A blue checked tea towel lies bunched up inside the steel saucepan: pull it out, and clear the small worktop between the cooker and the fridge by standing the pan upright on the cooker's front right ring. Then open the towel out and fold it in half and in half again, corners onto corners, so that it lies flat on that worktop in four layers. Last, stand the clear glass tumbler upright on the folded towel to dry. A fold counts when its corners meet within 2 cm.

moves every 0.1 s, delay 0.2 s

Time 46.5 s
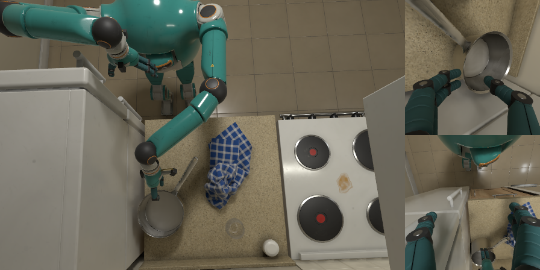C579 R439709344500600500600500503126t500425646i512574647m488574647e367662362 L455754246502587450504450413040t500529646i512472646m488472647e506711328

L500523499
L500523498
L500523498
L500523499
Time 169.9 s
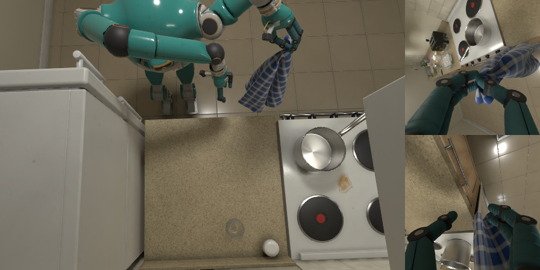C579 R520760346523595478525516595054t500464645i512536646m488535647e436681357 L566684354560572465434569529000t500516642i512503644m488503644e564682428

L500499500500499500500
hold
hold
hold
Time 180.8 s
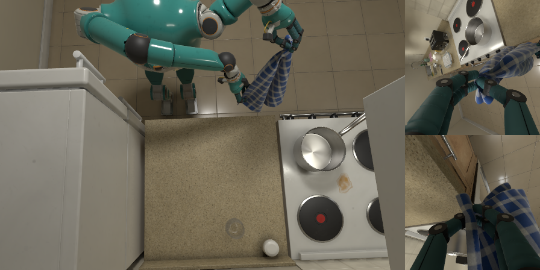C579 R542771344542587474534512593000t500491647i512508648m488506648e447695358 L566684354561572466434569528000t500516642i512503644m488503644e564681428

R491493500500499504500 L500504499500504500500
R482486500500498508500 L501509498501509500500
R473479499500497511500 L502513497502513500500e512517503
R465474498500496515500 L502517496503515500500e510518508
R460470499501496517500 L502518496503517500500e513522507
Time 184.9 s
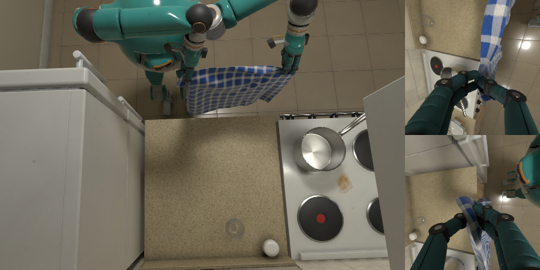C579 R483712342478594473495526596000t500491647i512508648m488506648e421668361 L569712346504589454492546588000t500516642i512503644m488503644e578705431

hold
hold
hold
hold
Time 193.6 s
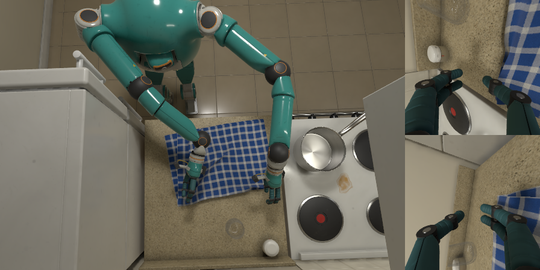C579 R483768241476533409480590538028t500477646i512522647m488522647e440731339 L564772241502578437484563576035t500527645i512474646m488474646e566729353

hold
hold
hold
hold
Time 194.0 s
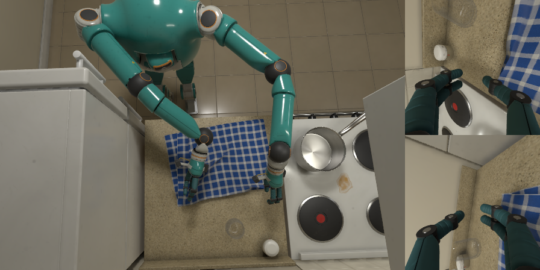C579 R484763242476536410481589541028t500477646i512522647m488522647e440727340 L563767241503579438480561577035t500527645i512474646m488474646e566727352

hold
R503501509503503496500t500495500i500505500m500505500 L496501501502496503500t500505500i500495500m500495500
R505503520505506492500t500487500i500513500m500513500 L492501503503492506500t500514500i500486500m500486500
R507503527507508490500t500480500i500521500m500521500 L488501504503489508500t500521500i500479500m500479500
R506504529508510489500t500479500i500521500m500521500 L487501504504487509500t500517500
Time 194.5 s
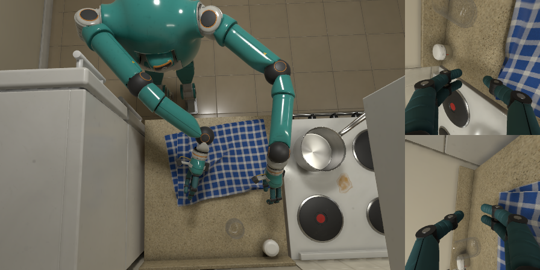C579 R485764245475539412486589544033t500474646i512525647m488525647e441727340 L562767242502580440475559577040t500529645i512472647m488472646e565727352

R507505531509510488500 L486502504505487510500
R507505531509510487500m500507499 L486502504505487510500
R508504530508510487500 L485501504505487510500i500498500m500498500
R508504530508510488500 L486501504505487510500
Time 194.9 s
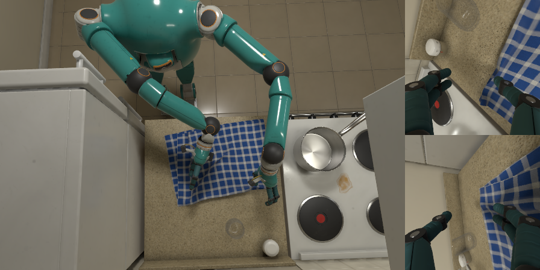C579 R488766259471554421508583555077t500452646i512546647m488546647e441721341 L556768244502584445453549573077t500548646i512454647m488453646e564726350

R509503527508510488500 L487502504504486510500
R509503524508510488500 L486502504504486510500
R509503522507511488500 L486502504505487510500
R508502520506512488500 L486502503505487510500
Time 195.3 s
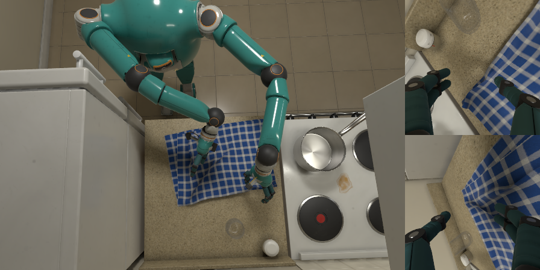C579 R492768271472568433532573561079t500451646i512548647m488548647e441717342 L550768246500587451432536564079t500549646i512452647m488452647e562726348

R509502519506512488500 L487503503504486509500
R509502519506511488500 L486504503505486508500
R510502519506511488500 L486504502505486506500
R509501519506511488500 L485504502505484504500e491495493
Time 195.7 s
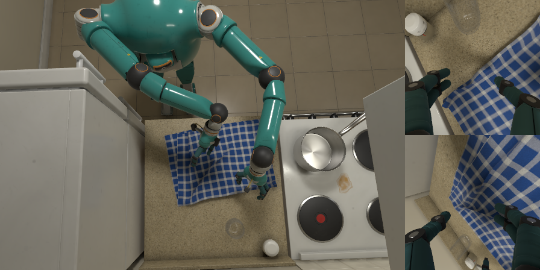C579 R496769281474579445555559559080t500451646i512548647m488548646e443717343 L544770247496590457416521550079t500549645i512452647m488452647e560726346

R509502519506511488500 L485505502504484502500
R509502517506512488500 L486505502504484502500
R510504516506512489500 L486505501505484503500
R510505516507512489500 L486506500505484503500
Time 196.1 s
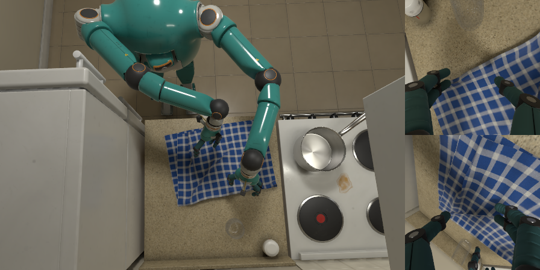C579 R500770289481588456574542553080t500451646i512548647m488548646e442715343 L537772248501593463405513530079t500549645i512452647m488452647e556725343

R510505515508512490500 L486506500505483502500
R510506514509512491500 L486506500505483502500
R510507514509511491500 L485506501505484503500
R510507512509512491500 L486506501504485503500
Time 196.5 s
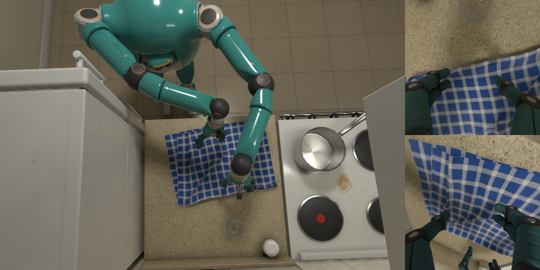C579 R505772297489594469588524541080t500451646i512548647m488548646e442716343 L531774249505595470400507505079t500549645i512452647m488452647e549725338

R510507512509512490500 L489505500503488502500
R510508512509511491500 L492504500503491501500
R508506509507510493500 L496502500502495501500
R507505508505507494500
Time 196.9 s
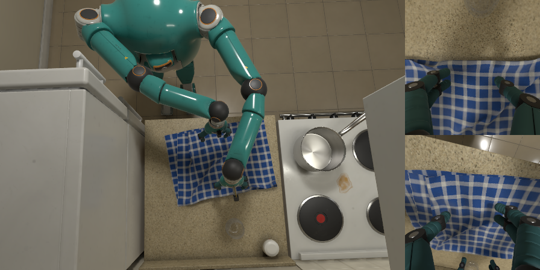C579 R509775303498599483596506526080t500451646i512548647m488548646e442719343 L526777249507597477401504485079t500549645i512452647m488452647e543725335

R504503504503504496500
L500500500
hold
hold
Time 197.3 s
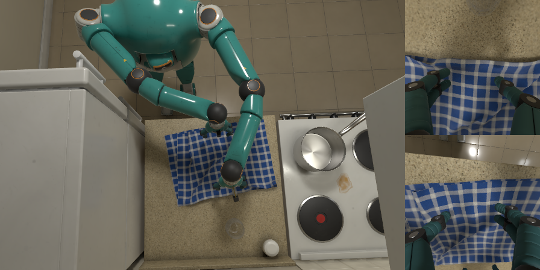C579 R512777305504599490598498517080t500451646i512548647m488548646e441720341 L525777249507597479402503482079t500549645i512452647m488452647e541726334

R500509500 L494509500500502500500
R499518500 L488518500500503500500
R499521500 L489522500
R500518499 L495518499500501500500
R501511500 L498511500
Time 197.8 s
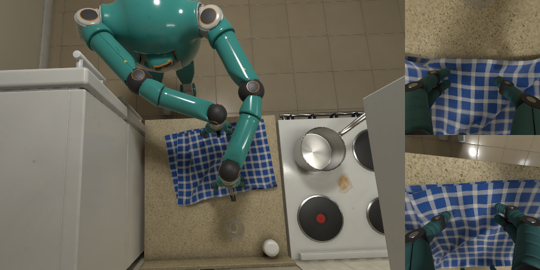C579 R512781306504599490598498517080t500451646i512548647m488548646e441723341 L522781249506597478401503484079t500549645i512452647m488452647e541728333

hold
hold
hold
R500501500
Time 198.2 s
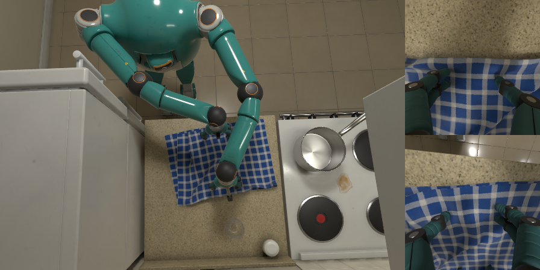C579 R512786305504599490598498517080t500451646i512548647m488548646e441725340 L521786249506597478401503485079t500549645i512452647m488452647e540730333

R500502500 L501502499
R500503500 L501504499
R500504500 L500505499
R500505499 L500505499
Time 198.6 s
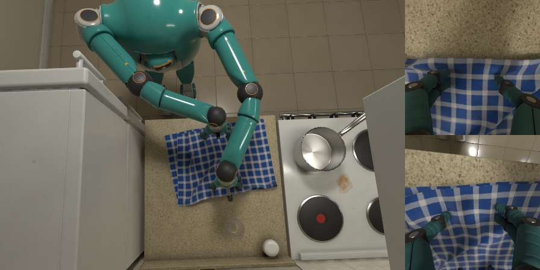C579 R512787305504599490598498517080t500451646i512548647m488548646e441725340 L521786249506597478401503485079t500549645i512452647m488452647e540730333

R500505499 L500505499
R500504500 L501507499
R500505499
hold
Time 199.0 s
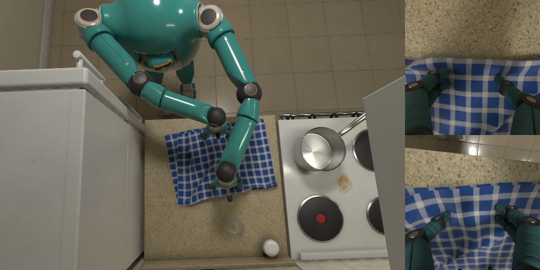C579 R512788305504599490598498517080t500451646i512548647m488548646e441726341 L521788249507597478401503485079t500549645i512452647m488452646e540731333

hold
R501505499
R501505499500500501500 Lm500500501
hold
R501504499500500501500 Lt500501500
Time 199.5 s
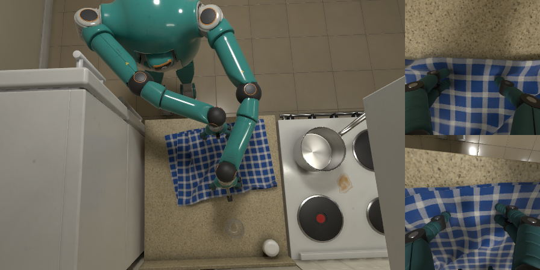C579 R512788305504599490598498517080t500451645i512548647m488548646e441727341 L521788249507597478401503485080t500549645i512452647m488452646e539731333

hold
R500504499
Lm500501502
Rt500501500
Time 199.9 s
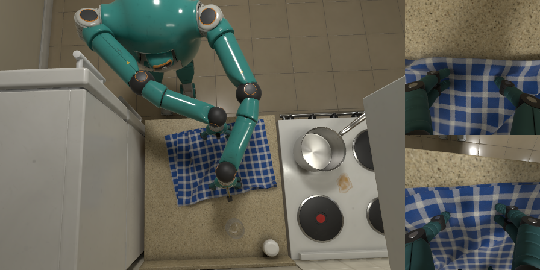C579 R512788305503599490598499517080t500450646i512548646m488548646e442727342 L521788249507597478401503485080t500549645i512452647m488452646e539731333

hold
hold
L500507499500500500500
L500506499
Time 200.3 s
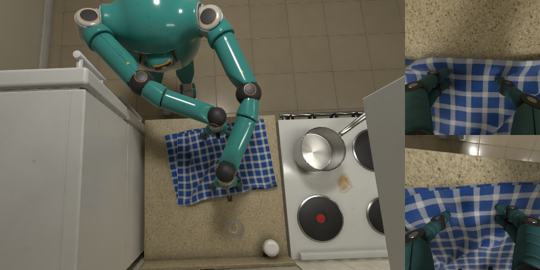C579 R512788305503599490598499517080t500451645i512548646m488548646e442727341 L521787249507597478401504485080t500549645i512452647m488452647e539731332

Lt500500501
hold
Lm500501500
Lt500501500
hold
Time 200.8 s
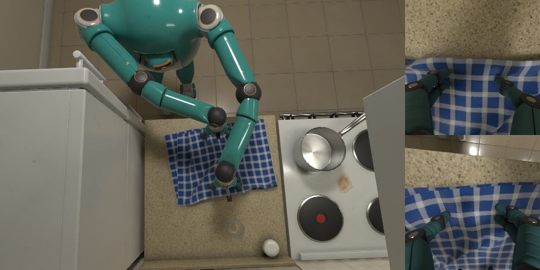C579 R512788305503599490598499517080t500451645i512548646m488548646e442727341 L521787249508597478401504485079t500549646i512452647m488452647e539731332

hold
Rt500505500i500495500m500495500 Lt500496500i500505500m500504500
hold
R501505499i500494500m500495500 Lt500496500i500505500
Rt500504500m500495500 Lt500496500i500505500m500505500
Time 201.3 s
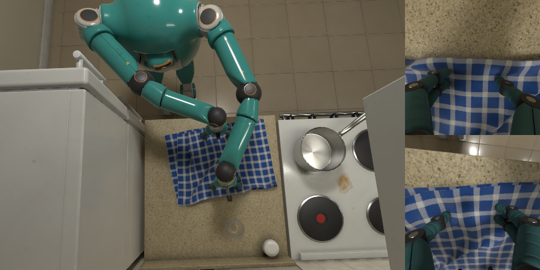C579 R512788305503599490598499517077t500452645i512547646m488545646e442727341 L521787249507597478401504485078t500548646i512454647m488452647e539731333

Ri500494501m500495500 L501507500t500496500i500505500
Rt500499500m500495500 Li500505500
R500505499m500495500 Lt500496500i500505500m500505500
Rm500495500 Lt500495500i500505500
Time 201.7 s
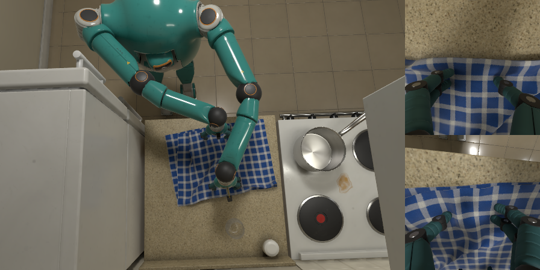C579 R512788305503599490598499517072t500454645i512546646m488540646e442727342 L521787249507597478401504485072t500547645i512460647m488453646e539731333

Ri500494500m500495500 Lt500495500i500505500m500505500
Ri500499500m500495500 Lt500495500i500505500m500505500
Rm500495500 Lt500495500i500505500m500506500
Rm500495500 Lt500495500i500505500m500501500
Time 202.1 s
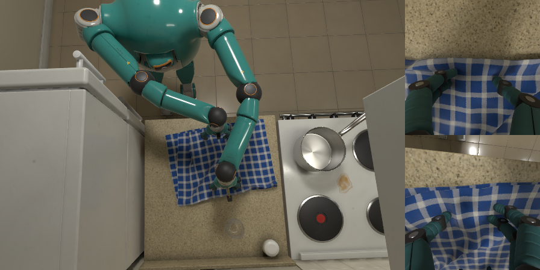C579 R512788305503599490598498517070t500453645i512545646m488534647e442727342 L521788249507597478401504485067t500544645i512466647m488455646e539731333

Rm500495500 L501507500i500505500
Ri500499501m500495500 Lt500495501i500505500
Rm500495500 Li500505500m500501501
Rm500495500 L501508500501500499500t500495500i500505500
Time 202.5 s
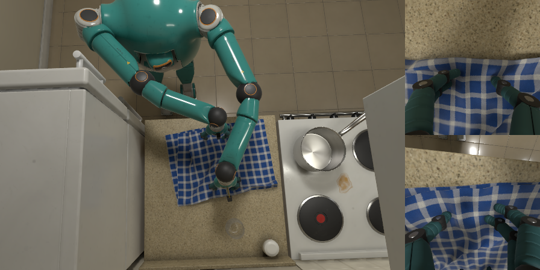C579 R512788305503599490598499517067t500453645i512546646m488528647e442727342 L521788248507597478401504485062t500542645i512471647m488455646e539731333

Rm500495500 L502508500t500500499i500505500
Rm500495500 Li500505500m500501501
Rm500495500 L502507500i500505500
Rm500495500 Lt500499501i500505500
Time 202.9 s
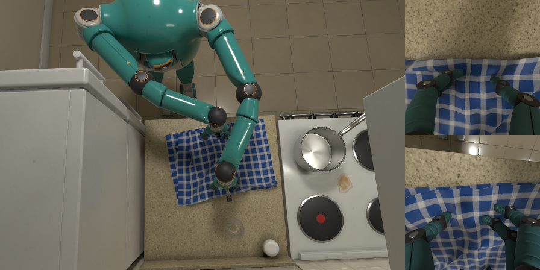C579 R512788305503599490598498517064t500453645i512546646m488523647e442727342 L521788248507597478401504485058t500541645i512477647m488454646e539731333

Rm500495500 Li500505500
Rm500495500 Li500505500
Rm500495500 Li500505500
Rm500495500 Li500505500
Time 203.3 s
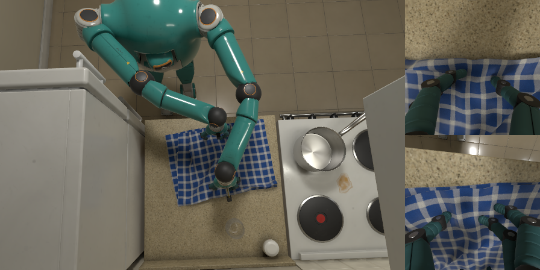C579 R512788305503599490598498517061t500453645i512546646m488516647e442727342 L521787249508597478401504485055t500542645i512483647m488455647e539731332

Rm500495500 Li500505500
Rm500495500 Li500506500
Rm500495500 Li500506500
Rm500495500 Li500506500
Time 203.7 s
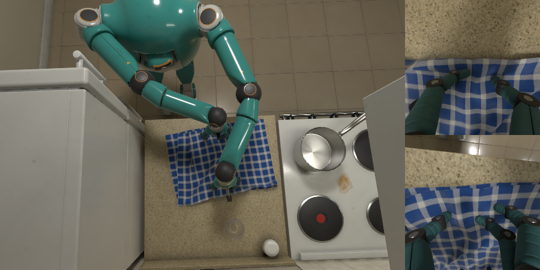C579 R512788305503599490598498517058t500453645i512546646m488511647e442727342 L521787249507597478401504485053t500541646i512488647m488455647e539731333

Rm500495500 Li500506500
Rm500494500 Li500506500
R500506499m500494500 Lt500496500i500503499m500503500
Rt500506500i500496500m500496498 Lt500483497i500510494m500513499
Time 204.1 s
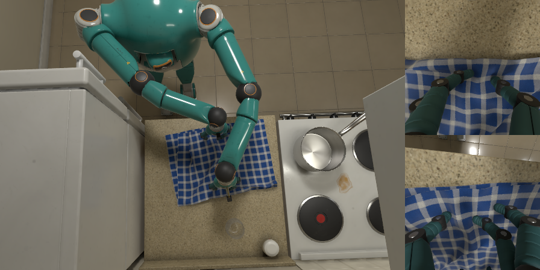C579 R512788305503599490598498517056t500453645i512545646m488506647e442727342 L521787249507597478401504485049t500542646i512495647m488455647e539731333

R499505499t500519499i500486500m500488494 Lt500471493i500517489m500522497
Rt500531495i500478498m500481489 Lt500468491i500520489m500527496
Rt500533492i500473496m500479488 L499507499t500476492i500516493m500525496
Rt500526491i500475495m500485492 Lt500480493i500513494m500519497
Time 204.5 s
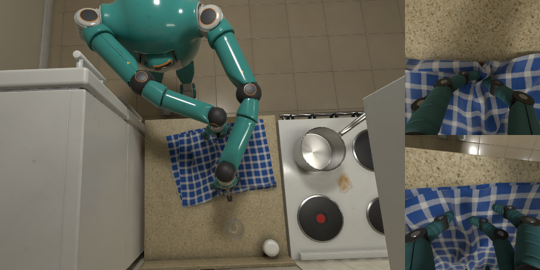C579 R512788305503599490599499517039t500462645i512540646m488498644e442727342 L522788249508597478401505485018t500522642i512508640m488466645e539731333

Rt500520493i500480496 Lt500479492m500513498
R500504500t500520493 Lt500478491m500509498
R501505500t500520492i500492498 L500506500t500478490i500514492m500506498
R501505500t500521492i500494499 L500507500t500478490
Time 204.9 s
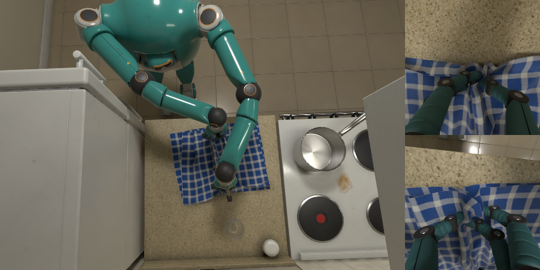C579 R512789305503599489599499517007t500479642i512513642m488492641e442727342 L521788248508597478401505485005t500519643i512506642m488487642e539731332

Lm500504499
hold
R501506500t500521491 Lt500478490
Ri500498500 L501508500
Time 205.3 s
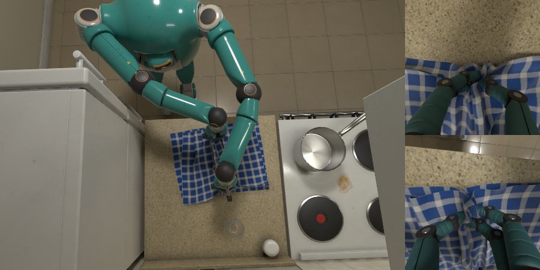C579 R512789305502599489599500517002t500481643i512507640m488493642e443727342 L521788248507597478401504485004t500518643i512506642m488489641e539731333

R502505499
hold
L501507500
Ri500499499
hold
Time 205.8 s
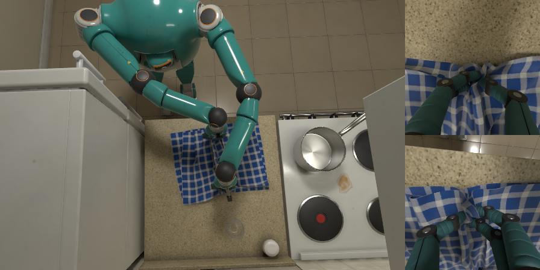C579 R512789305502599489599500517001t500481643i512506640m488494642e443727342 L521788248507597478401504485004t500518643i512506642m488489642e539731333

L501507501
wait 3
L501508500
hold
hold
L501507501
hold
hold
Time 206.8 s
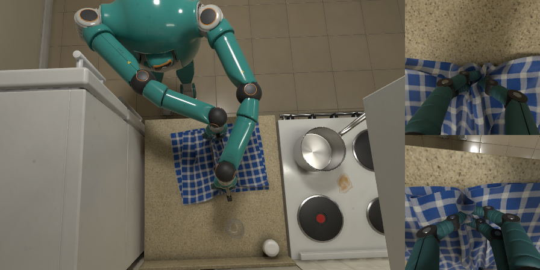C579 R512789305502599489599500517001t500481643i512505640m488494642e443727342 L521788248507597477401504485004t500518643i512505642m488489642e540731333

Rm500486492
R500505499t500510496i500509504m500500499
R499505499t500487503i500529508m500531507
R499505499t500468503i500543506m500552505
R499505499t500463503i500541503m500550503
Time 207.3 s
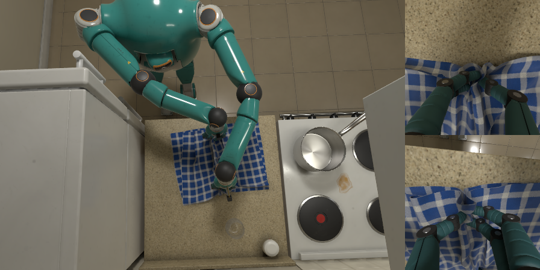C579 R512789305502599489599500517002t500482642i512507641m488494643e443727342 L521788249507597477401504485004t500518643i512505642m488489642e540731333

R499507500t500466500i500537500m500542499
R498507500t500477497i500530498m500536494
R498507500t500480497i500522497m500533493
R497507500t500480497m500531494
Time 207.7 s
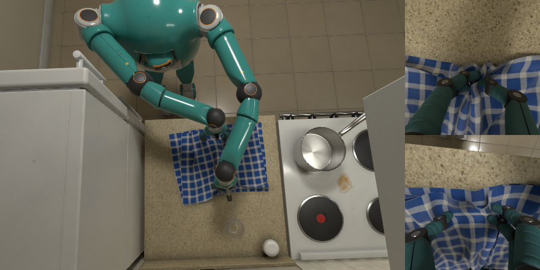C579 R511788304503599489599499517070t500454646i512546646m488537648e441727340 L521788249507597477401504485003t500518643i512505642m488489641e540731333

R497506500t500479497i500505499m500529495
R497506500t500482498i500499501m500524496
R497504499t500488498i500493502
R497504499t500511502i500491503m500489504
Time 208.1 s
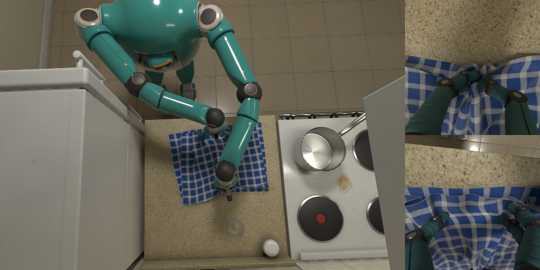C579 R510789304502599489598499517104t500442644i512566644m488561644e440727339 L521788249507597477401504485003t500518643i512505642m488489641e540731333

Rt500527502i500482504m500473506
R501505499t500539499i500473503m500465505
R504506500t500540496i500469502m500468501
R504507501t500527496m500478500
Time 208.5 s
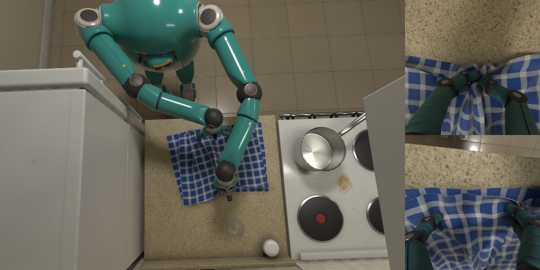C579 R509789304503599489599499517103t500442644i512563645m488562645e438726338 L521788249507597477401504485003t500518643i512505642m488489641e540731333

R502506500t500510498i500482500
R501506500t500470504i500508500m500520500 Lm500503499
R501506500t500467504i500514500m500526500
R502505500i500516500m500527498
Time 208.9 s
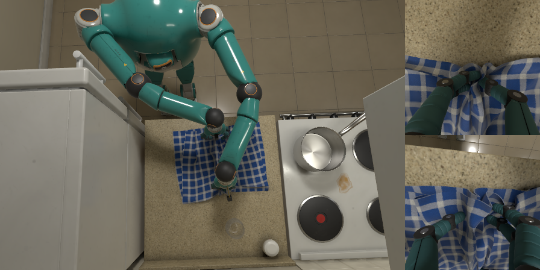C579 R511788304504599490598497517040t500480641i512541647m488532646e439726339 L521788249507597477401504485003t500518643i512505642m488490641e540731333

R503505500t500482500i500512499m500513498
R503505500t500489499m500499500
R504504501t500492499m500494501
R504504501m500493501
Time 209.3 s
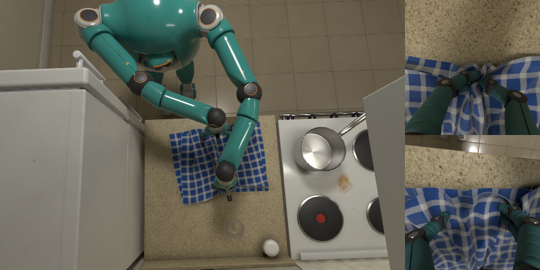C579 R511788304503599490599499517091t500448646i512554646m488559646e442727341 L521788249507597477401504485003t500518643i512505642m488490641e540731333

R504504501t500498500i500501500
R503505501t500501500
R504505501t500503501i500499501
R504504501t500504501i500499501
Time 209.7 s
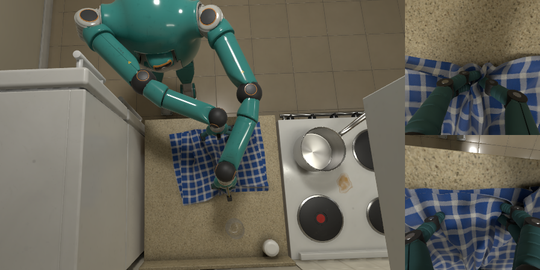C579 R513789305503599490599499517097t500441645i512557646m488553647e444727343 L521788249507597477401504485003t500518643i512505642m488490641e540731333

R504505501t500505501i500499501
R504505501t500505500i500499501
R505505501t500505500
R505505501t500505500i500500501
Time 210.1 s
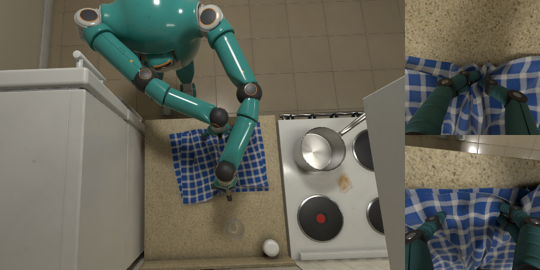C579 R514788305503599490599498517093t500442645i512554646m488552647e446728345 L521788249507597477401504485003t500518643i512505642m488490641e540731333

R504505502
R503505502
R503505502
hold
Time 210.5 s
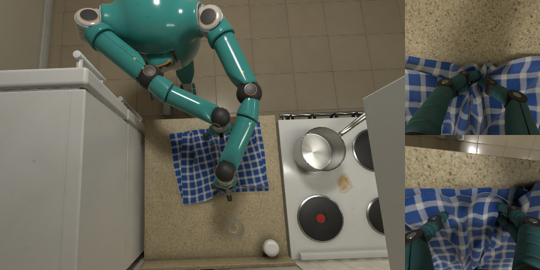C579 R515788305504599490599498517087t500447645i512551647m488552647e449729348 L521788249507597477401504485003t500518643i512505642m488490641e540731333

R501505501
Ri500503500
hold
Rt500502500i500498500m500497500
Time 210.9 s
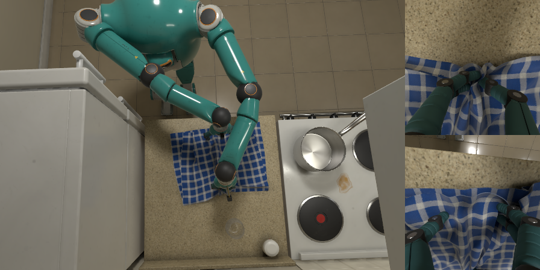C579 R516788305504599490598498517086t500448645i512551647m488552647e451729350 L521788249507597477401504485003t500518643i512505642m488490641e540731333

Rt500510500i500489500m500489500
Rt500512500i500488500m500488500
R500505501i500487501m500488500
Ri500487501m500490500
R499506500t500504501m500495500
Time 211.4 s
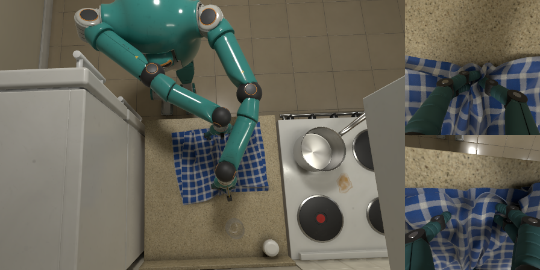C579 R516788305504599490599498517074t500455645i512547646m488544647e451729350 L521788249507597477401504485003t500518643i512505642m488490641e540731333

R499506500t500504500i500500501m500496500
Rt500504500i500501500
R499505500t500505500
Rt500510499i500491500m500492499
